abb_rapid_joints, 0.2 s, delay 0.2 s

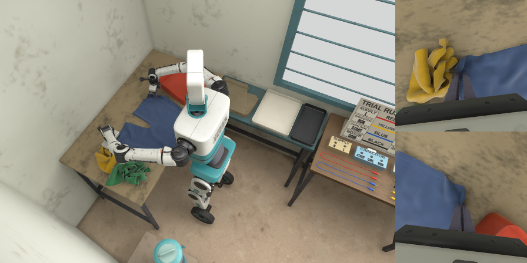R joints 74 34 -91 60 81 -71 10, 598 -284 816, 9 0 -100, 30 -95 2, 4. L joints 86 24 -116 57 -80 60 31, 606 229 816, 9 0 -100, -1 -100 0, 10. Torso joints 403. Base. Camera -401 779 2596, 27 -44 -85, -89 -46 -4
T_ROB_R: MoveAbsJ [74.2,33.8,-90.9,59.5,81.1,-70.6,10.0], vmax, fine, tool0;
T_ROB_R: g_MoveTo 3.6;
T_ROB_L: MoveAbsJ [86.0,24.5,-116.4,57.3,-80.1,59.9,31.5], vmax, fine, tool0;
T_ROB_L: g_MoveTo 10.4;
Set_torso [402.8];
Set_base [0.0,0.0,0.0];

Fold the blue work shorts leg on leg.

T_ROB_R: MoveAbsJ [74.8,34.7,-90.5,60.9,80.7,-71.1,13.9], vmax, fine, tool0;
T_ROB_R: g_MoveTo 0.0;
T_ROB_L: MoveAbsJ [87.1,24.9,-116.4,58.6,-80.3,60.5,32.2], vmax, fine, tool0;
T_ROB_L: g_MoveTo 5.7;
Set_base [-0.1,0.0,0.0];
